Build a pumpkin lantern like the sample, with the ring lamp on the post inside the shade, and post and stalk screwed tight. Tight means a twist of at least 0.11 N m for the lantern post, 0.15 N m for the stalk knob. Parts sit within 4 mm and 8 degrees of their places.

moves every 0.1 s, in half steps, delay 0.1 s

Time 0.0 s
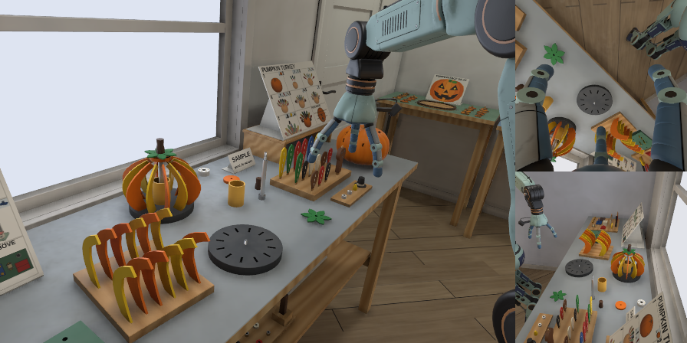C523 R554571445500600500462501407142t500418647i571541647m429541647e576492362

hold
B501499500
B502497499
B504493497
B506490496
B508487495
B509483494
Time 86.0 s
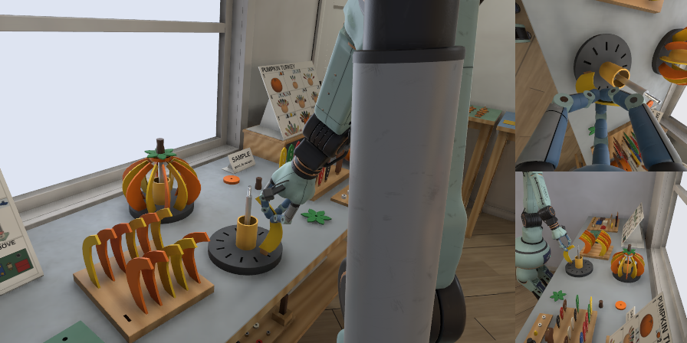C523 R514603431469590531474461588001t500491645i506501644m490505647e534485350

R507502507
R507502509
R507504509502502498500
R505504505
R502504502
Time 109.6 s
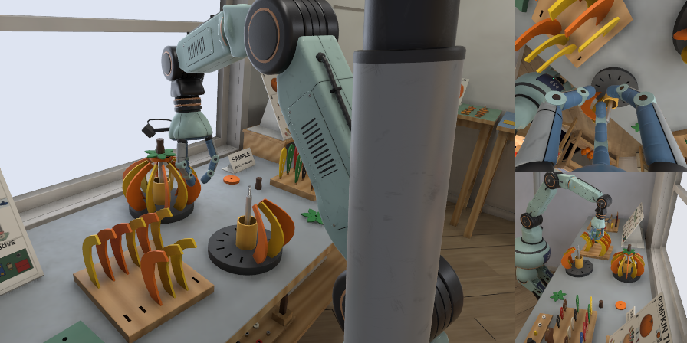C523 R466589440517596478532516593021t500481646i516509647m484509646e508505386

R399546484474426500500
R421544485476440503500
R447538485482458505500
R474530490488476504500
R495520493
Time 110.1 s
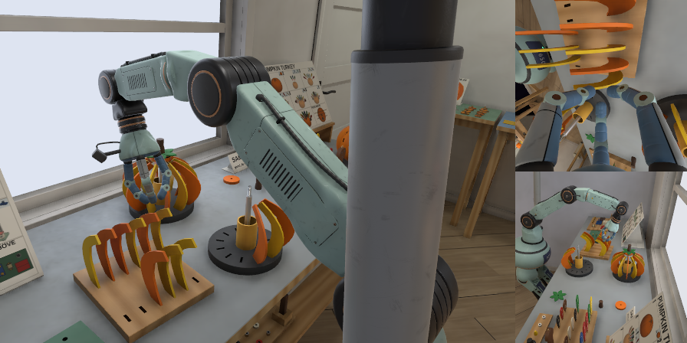C523 R445600436531591472478535591021t500481646i516509647m484509646e488528394

R502510498
R502502500500500500500
R500500500
hold
R502506500
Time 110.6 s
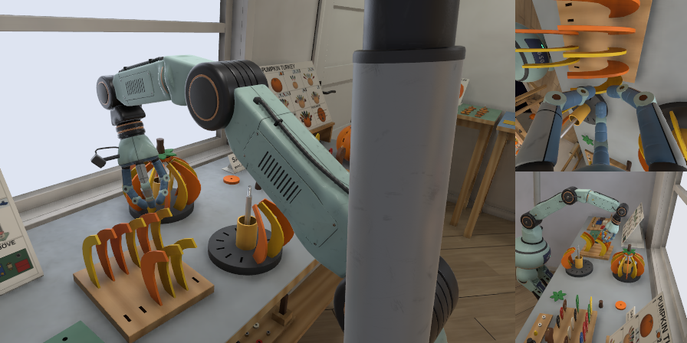C523 R445601436531591471476537590021t500481646i516509647m484509646e487529394

R508518497
R511528492
R511530492
R509524493t500504500i496498500m504498500
R505512495
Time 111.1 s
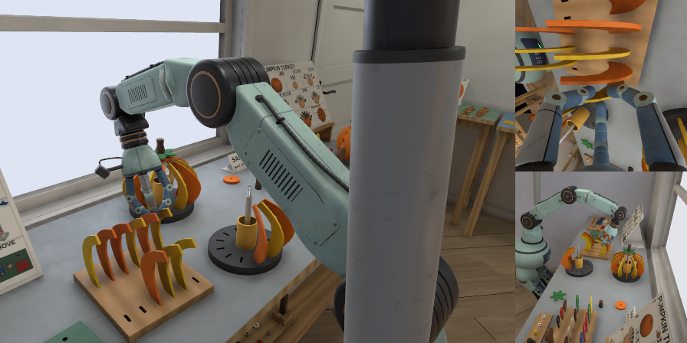C523 R447607434531590471477537590021t500481646i516509647m484509646e487528394

Rt500504500i496497500m504498500
Rt500504500i496497500m504498500
Rt500504500i496497500m504498500
Rt500504500i495498500m504498500
Rt500504500i495498500m501500500
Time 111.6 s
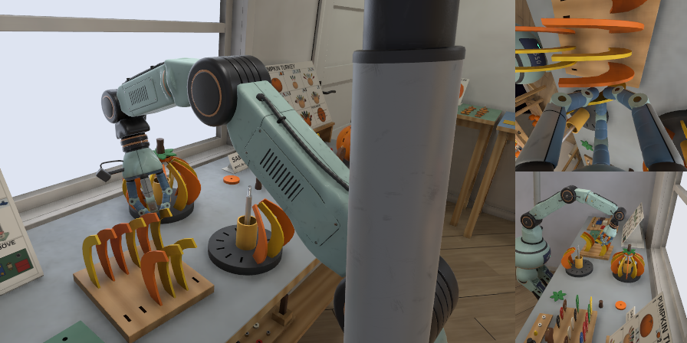C523 R447608434531591471477537590009t500488646i510505647m489506647e488527393

Rt500499500i494497499
Rt500501500i497499499m503498499
Rt500506497i492496495m511494494
Rt500512494i486493490m517490490
Rt500514492i482491487m520489487
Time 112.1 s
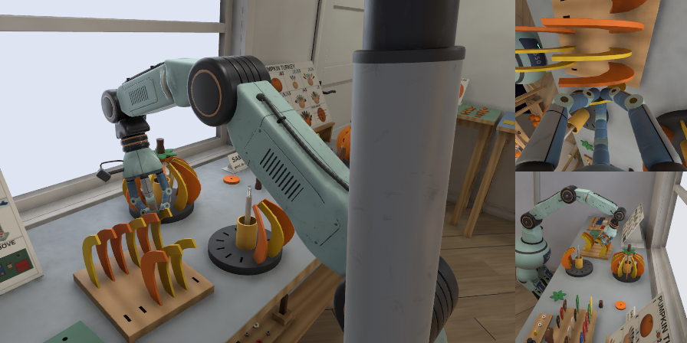C523 R447608434531591471477537590004t500490646i507503646m489506647e488527394

R500496500i483492489
R500482500
R503470506500502502500t500511494
R514470516500512502500m519489488
R533474534500526500500
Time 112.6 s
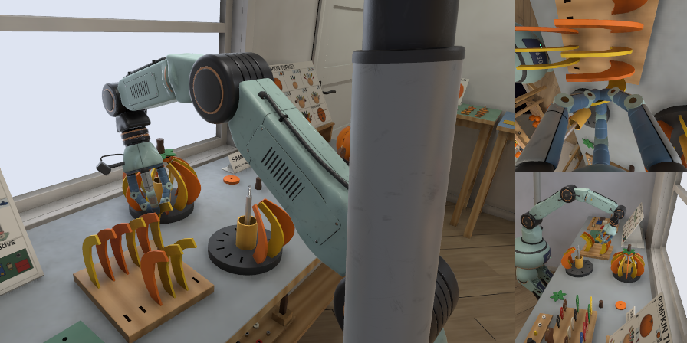C523 R448604435530591471478536591001t500492645i506501645m490506647e488526393

R559480556502546498500t500512494i484493490
R581484571505564495500
R594488573511572492500
R599490568513576490500
R606492563512582488500
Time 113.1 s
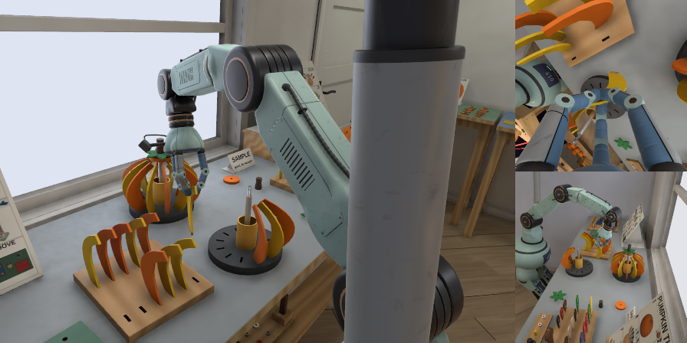C523 R467599451516592464529531591001t500492646i506502646m490506647e500523401

R609494557512584488500
R612496546513586490500
R610496533511586494500i484494489
R611498516508588499500
R607500501503586504500m518488487
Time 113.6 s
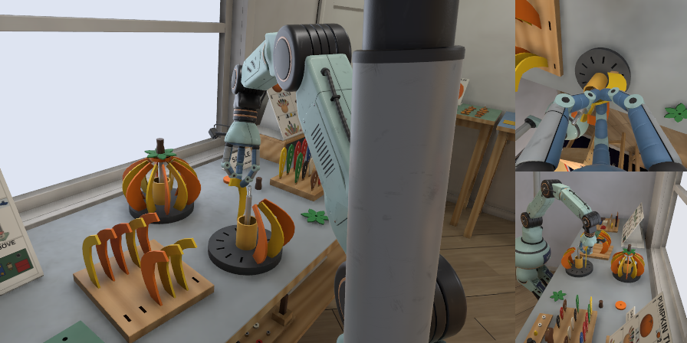C523 R496598464494595469589519542001t500492646i506502645m490506647e519514403

R600500477497580510500i484494490
R585504461494570515500m518488488
R558510455494548515500
R531514461496526513500
R511520478497510507500
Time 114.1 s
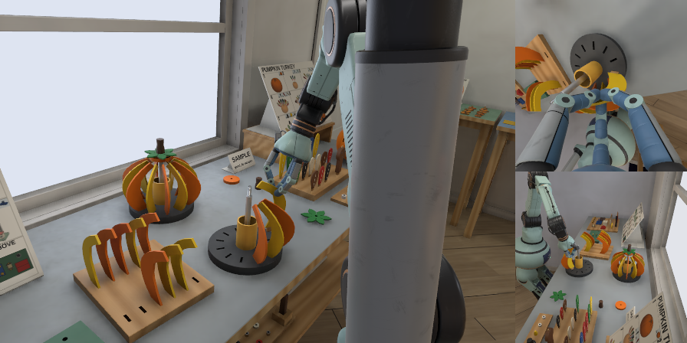C523 R518600456466591478594530483001t500492646i506502645m490506647e535502394

R503520493498502502500
R500514500
hold
hold
hold
hold
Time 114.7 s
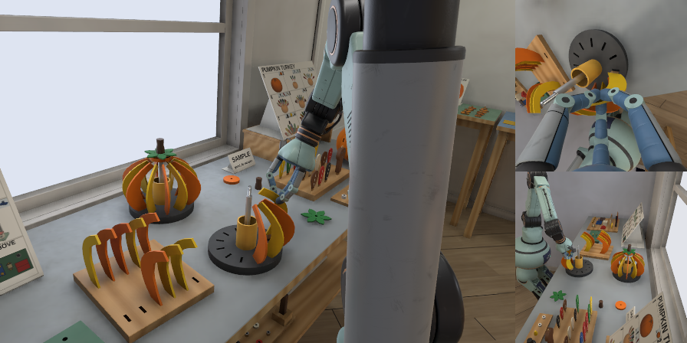C523 R518603454464591478593532480001t500492646i506502645m490506647e536502394

R498502502m519488487
R496506503
R496506503
R498504500
R500504500
R502504500
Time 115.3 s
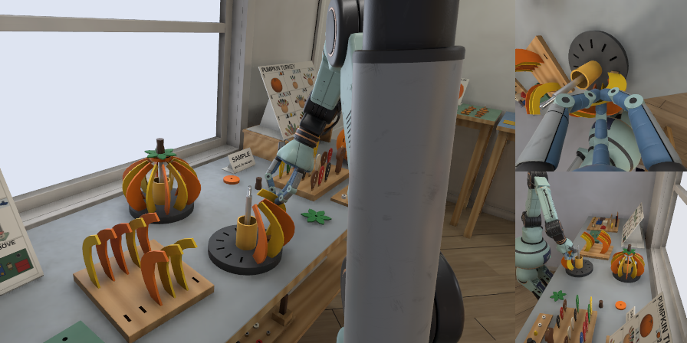C523 R518604454464591478593532480001t500492646i506502645m490506647e536502394

R502504500m518487487
R500506500
R502508500502500502500
R502510500
R502510498
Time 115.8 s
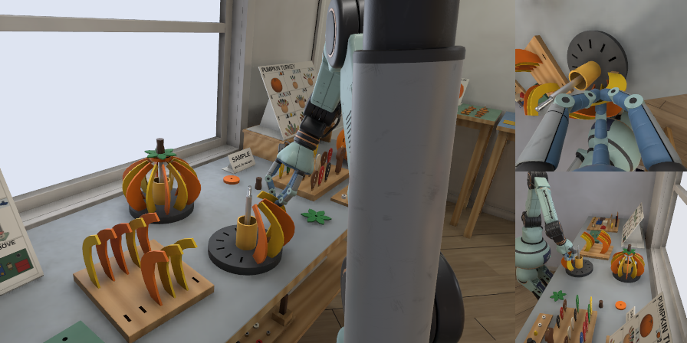C523 R518606454463590478592533480001t500492646i506502645m490506647e536502395

R502512498500498502500
R502512500
hold
R500500500i484495491m519488487
hold
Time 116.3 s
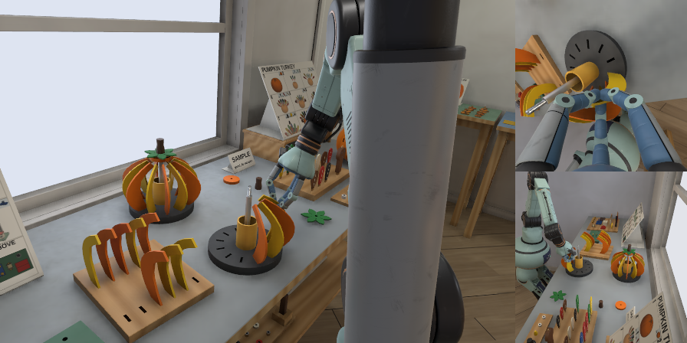C523 R518608454462590478592534481001t500492646i506502645m490505647e536503396

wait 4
Rt500511494i485495491m518488488
Rt500505497i493498496m509494495
Rt500499500i501500500m499500500
Rt500498500i502501500m498501500
Rt500496500i504502500m497502500
Rt500494500i507505500m495503499
Rt500494500i507506500m495503499
Rt500495501i505505501m498502500
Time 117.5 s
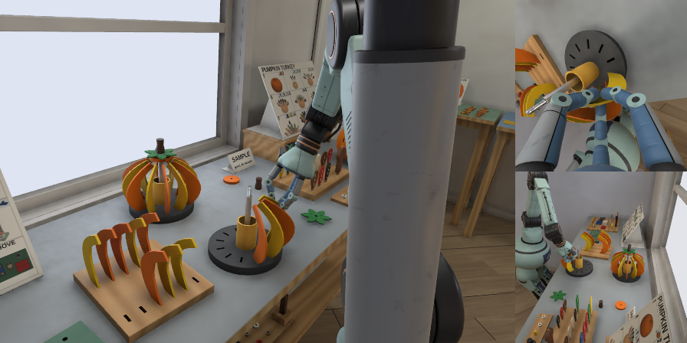C523 R518608454463590478592534481010t500488646i510504646m486507647e536503396

Ri503503501
R505488503
R511470506t500498500i502501500
R505458509502496500500
R490452514502488498500t500499500i501501500
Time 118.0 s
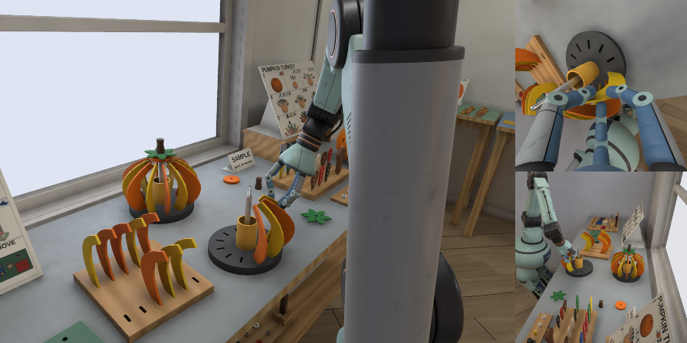C523 R519605455463590478592534481020t500483647i515509646m484509647e537502395

R453450513505470495500
R415454510509450493500
R389464504509434491500
R382478495509424491500
R379490485507418495500
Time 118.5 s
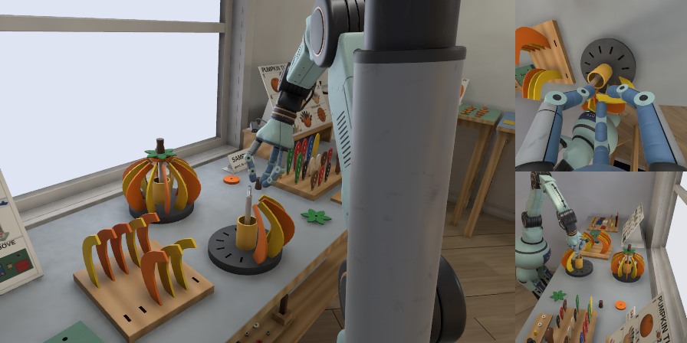C523 R504593457477593473594529517021t500481647i516509646m484509647e528503394

R377498477506416497500
R381506471502414498500
R383510462498414498500
R384514454494416499500
R390516449490418499500
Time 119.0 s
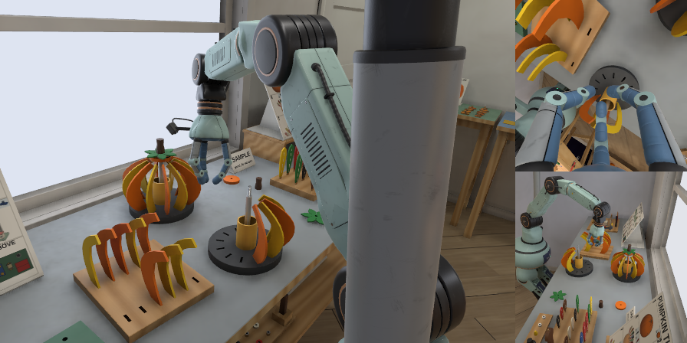C523 R472593450506595469552524582021t500481647i516509646m484509647e509512396

R395516445488422502500
R400516440486428502500
R417516443488440500500
R437514453490458499500
R463514465492474501500
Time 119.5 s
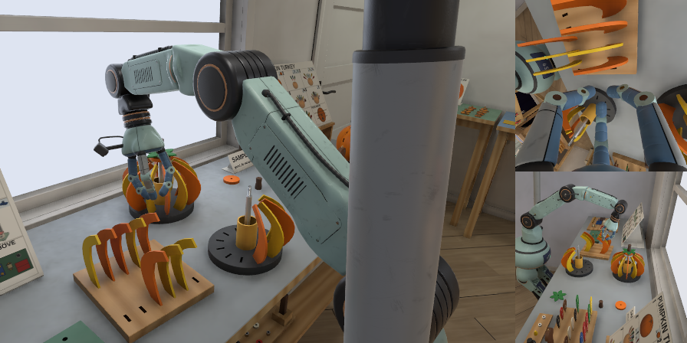C523 R444597435528591471488533593021t500481647i516509646m484509647e488526393

R487516480
R499512492
R502506498500500500500
hold
hold
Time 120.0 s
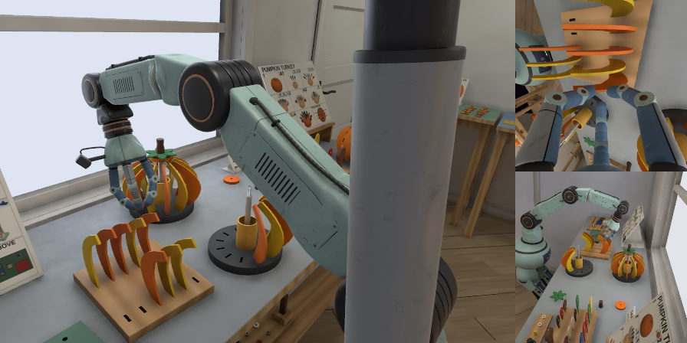C523 R440600430532591472477536590021t500481647i516509646m484509647e484529391

R502502500
R506514497500500502500
R509526493
R511530490
R509526491t500505500i496498500m505497500
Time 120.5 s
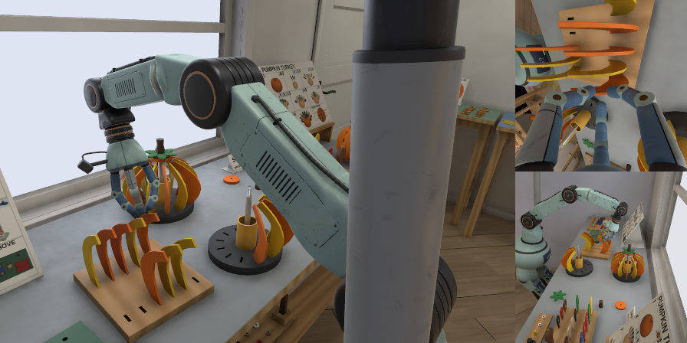C523 R441603429531591472476536590021t500481647i516509646m484509647e485527391

R505516495
R502506498t500505500i496498500
Rt500505500i496497500m505497500
R500500500t500505500i496498500m505497500
Rt500503500i496497500m501499499
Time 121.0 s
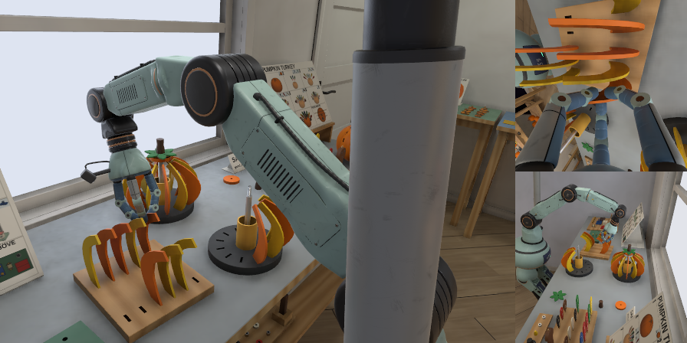C523 R442607428531591472476536590011t500487647i512507647m489507647e486526390

Rt500499500i495497500
Ri495497500
Ri494497499
Rt500505498i496498497m505497497
Rt500510496i490495493m512494494
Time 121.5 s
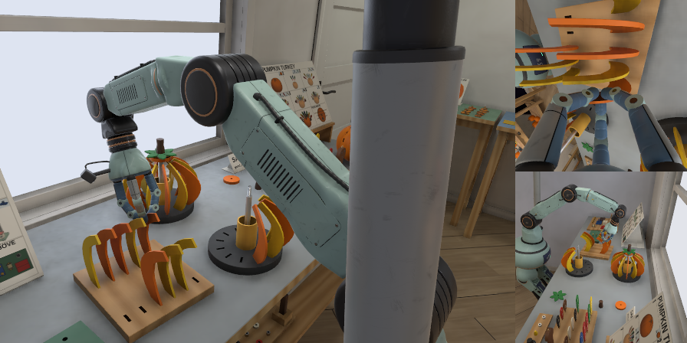C523 R442607428531591472476536590007t500487647i508503647m488506647e486526390

Rt500515492i485492488m518490489
R500498500t500514492i484492488m519490488
R500484500t500512493i484492489
R502472502m518490489
R515468506501506504500
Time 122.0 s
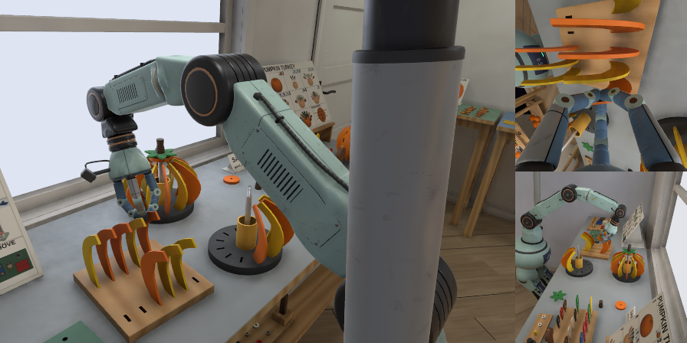C523 R442605428531591472476536590001t500492645i506502645m490506646e486526390

R530472514501514508500
R557478530501526510500
R580480547503540510500
R592484559505550507500
R594490565507556505500
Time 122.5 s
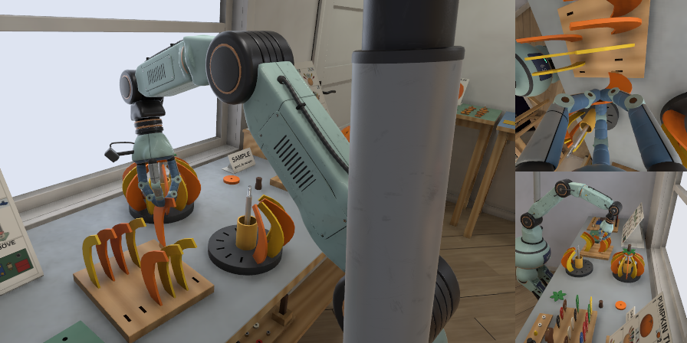C523 R453598434519593469492533594001t500492645i506502645m490506646e497516391

R595494569504560501500
R595494569502562498500
R595496567501562496500
R598498565499566494500
R602500560495568493500
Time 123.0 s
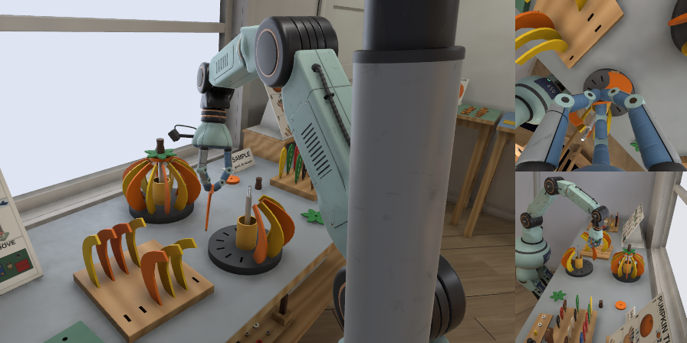C523 R479597453499594467544530585001t500492645i506502645m490506646e513511397

R603500552493568493500
R600502534489564494500
R593504517487558494500
R570510498489542496500
R544514485492524497500
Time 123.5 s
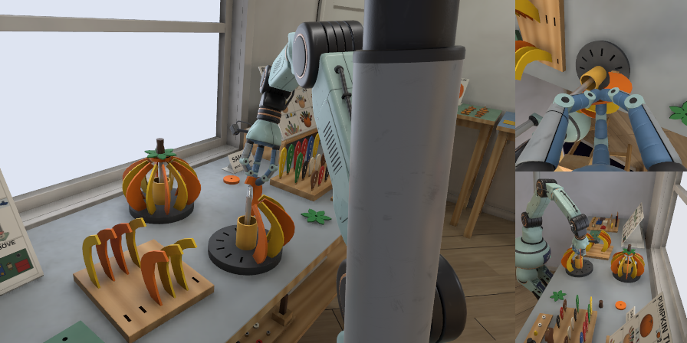C523 R505597464483592464586532540001t500492645i506502645m490506646e527512404

R520518487496510499500
R505520495
R500514500
R500506500
hold
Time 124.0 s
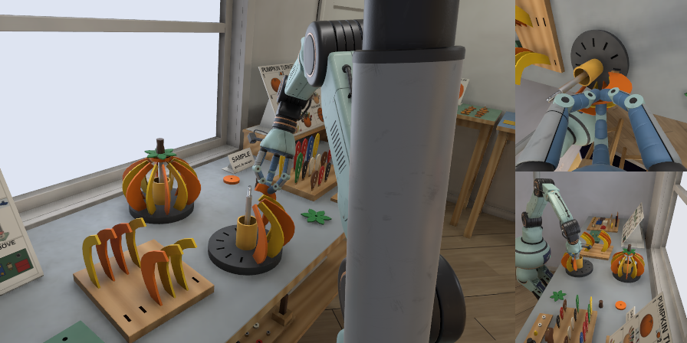C523 R511601462480591463590532529001t500492645i506502645m490506646e530512405

Ri484493490
hold
R498504502
R496508503500498500500
R496508503500496500500
R498506500
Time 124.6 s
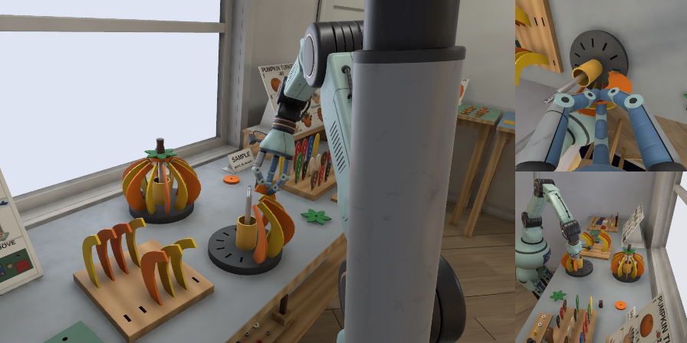C523 R511602462480591463590532530001t500492645i506502645m490506646e530512405

R500504500
R500504500
R500504500
R500504500
R502506500500500502500
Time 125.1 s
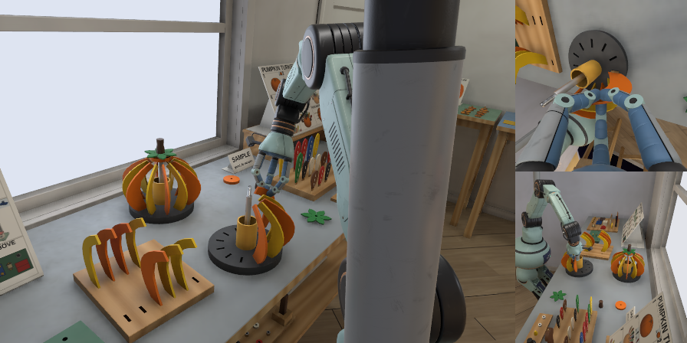C523 R511603462481591463590532531001t500492645i506502645m490506646e530513406

R502510500
R504510497500500502500
R502510498
R502510500500500502500
R502510500
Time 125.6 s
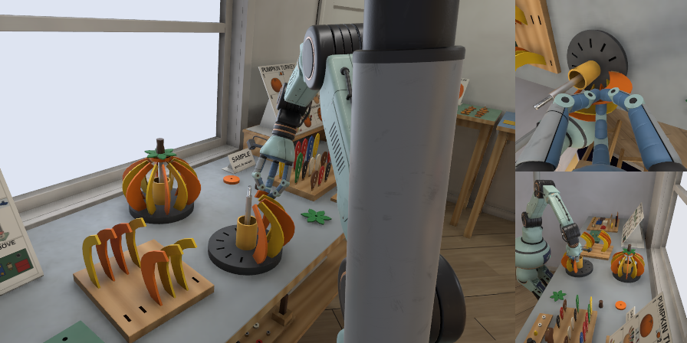C523 R512606462479590463589533531001t500492645i506502645m490506646e530513406

hold
R500500500
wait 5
Rt500511494i485493490m517490489
Rt500505498i493497496m508495496
Rt500499500i501500500m500500501
Rt500498500i502501500m498501500
Rt500496500i504502500m497502500
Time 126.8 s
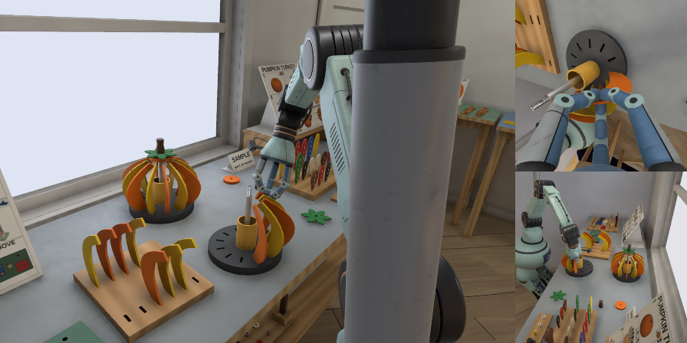C523 R512607462479590463589534531004t500491646i507502646m489506647e530514407

Rt500494500i507505500m495503499
Ri507506501m495503499
Rt500496501m498501500
hold
R503490504t500498501
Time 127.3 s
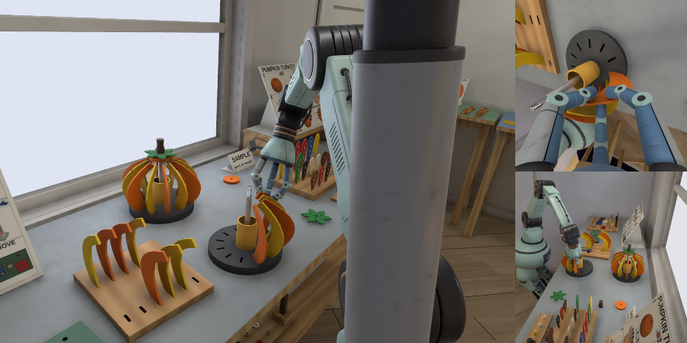C523 R512607462479590463589534531018t500484646i514508646m484509646e530514407

R506474511t500498500i502501500
R500462512500498500500
R485462508500492498500m500501500
R455462496499480496500
R420464481501466496500
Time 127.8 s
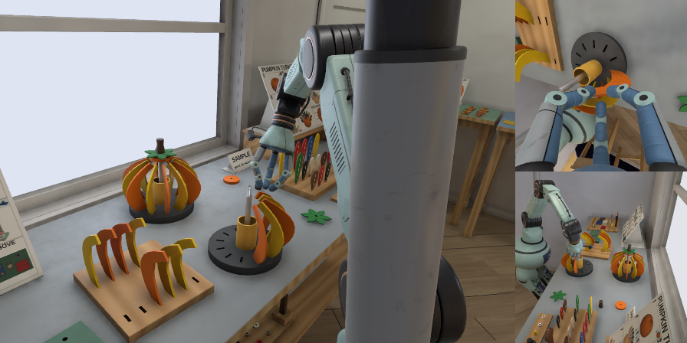C523 R510599464481591462588533535021t500482647i516509646m484509647e530513406

R396470467503454495500
R388482456503448495500
R385492446503446495500
R387500444502444498500
R388504441500444500500
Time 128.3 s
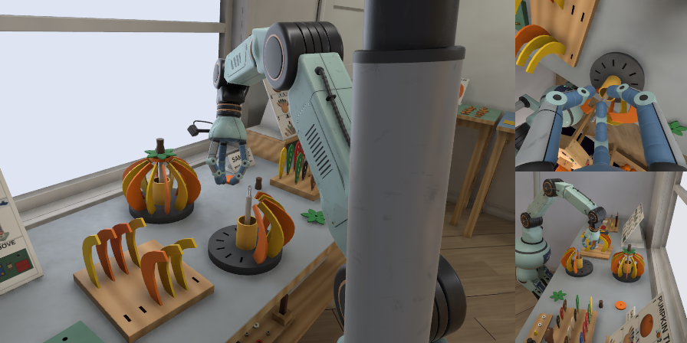C523 R482593453503592461564528571021t500482647i516509646m484510647e515513401

R390508439500442500500
R392510439498442502500
R392512437497440505500
R394516439493440505500
R394516441491442505500
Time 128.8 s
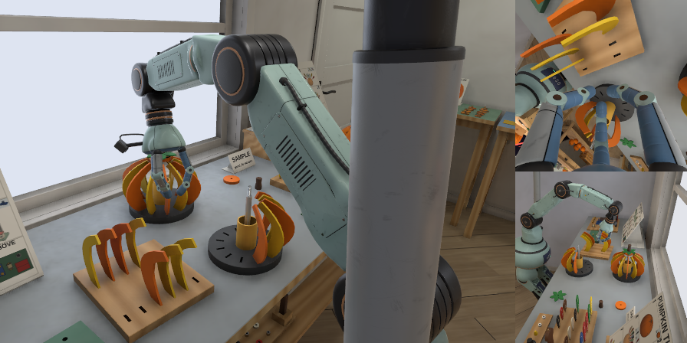C523 R452596436523592468515529594021t500482647i516509646m484510647e497519394

R412516450491450505500
R431514459491458507500
R458516472493472505500
R483518482496486503500
R499514492
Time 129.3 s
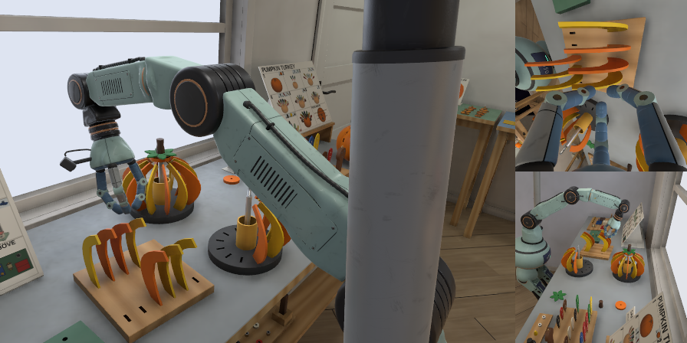C523 R434600425531591471478536590021t500482647i516509646m484510647e482530390

hold
hold
R500502500
R503514495
R509528493500500502500
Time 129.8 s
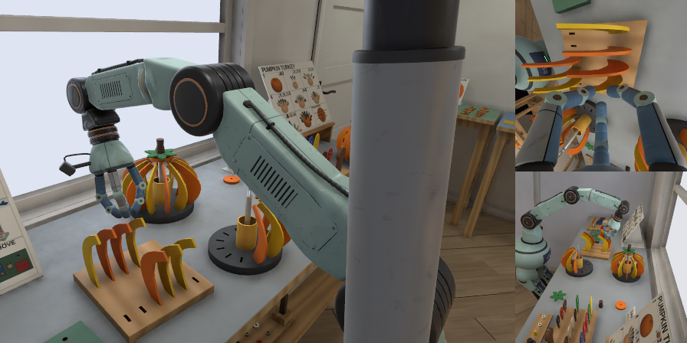C523 R434602424531591472477536590021t500482647i516509646m484510647e482530389

R511532490
R511526490t500505500i496498500m504497500
R505516495
Rt500505500m504497500
R500500500t500505500i496498500m505497500
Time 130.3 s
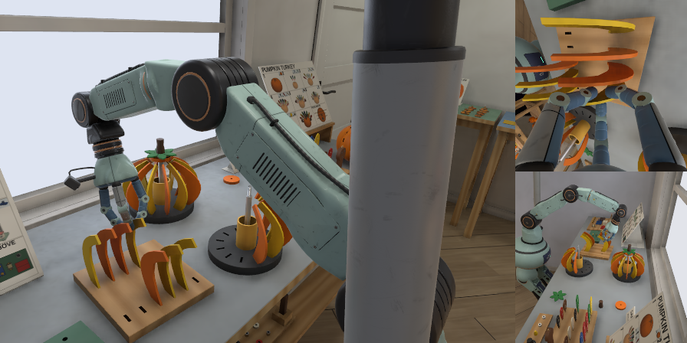C523 R436608422530591472476536590014t500486647i513507646m487507647e483528388

Rt500505500i496498500m505497500
Rt500505500i496498500m505497500
Rt500499499i496498500m500500499
Rt500499499i495498500
Ri495498499
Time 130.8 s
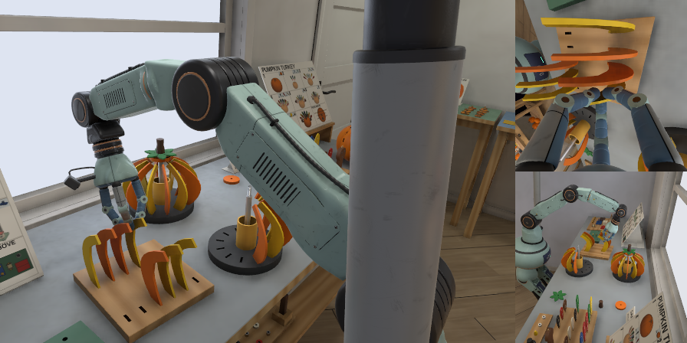C523 R436608422530591472476536590008t500489647i510505647m489507648e483528388

Ri494497499
Rt500505498i494497496m508495496
Rt500510495i488494492m515492492
R500498500t500514493i484491488m520489488
R500484500
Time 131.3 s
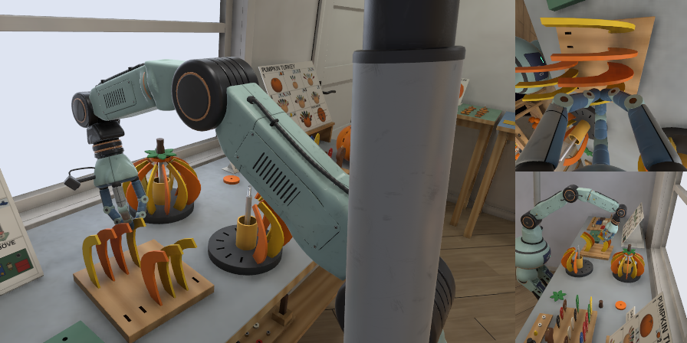C523 R436608422530591472476536590002t500491645i506502646m489505647e483528388

R502472502498502500500t500511494
R513468508498504502500
R529472518499510504500
R552476539499520504500i485493489
R569480561499530504500
